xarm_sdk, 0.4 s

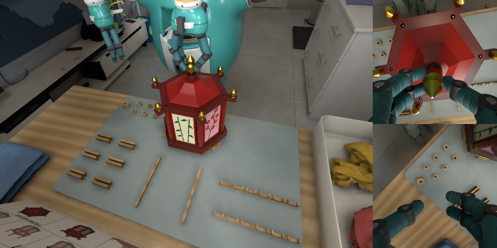R 327 -168 1048, 3 2 -100, 65 76 3, 30, tips 0 -24 145, 12 23 146, -12 23 147. L 358 105 1063, -2 -1 -100, 21 98 -2, 17, tips 0 17 145, 12 -18 147, -12 -16 146. Base. Camera 796 265 1340, -62 -27 -74, -33 94 -7
right.set_servo_cartesian([326.6, -167.9, 1047.6, 178.0, 0.6, 139.5])
right.set_gripper_position(202)
right.move_thumb(0.0, -24.0, 145.4)
right.move_index(11.5, 22.9, 146.4)
right.move_middle(-11.5, 23.2, 146.7)
left.set_servo_cartesian([358.0, 104.9, 1062.8, -179.0, -1.0, 168.1])
left.set_gripper_position(115)
left.move_thumb(0.0, 17.2, 145.1)
left.move_index(11.5, -18.4, 146.9)
left.move_middle(-11.5, -15.6, 146.2)
base.move(0.0, 0.0, 0.0)

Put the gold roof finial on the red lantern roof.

right.move_thumb(0.0, -23.2, 145.4)
right.move_index(11.5, 22.6, 146.3)
right.move_middle(-11.5, 23.7, 146.5)
left.set_servo_cartesian([358.0, 105.2, 1059.4, -178.9, -1.0, 168.1])
left.set_gripper_position(17)
left.move_thumb(0.0, 0.3, 138.1)
left.move_index(11.5, -2.4, 141.0)
left.move_middle(-11.5, -4.7, 142.2)
base.move(0.1, 0.0, 0.0)
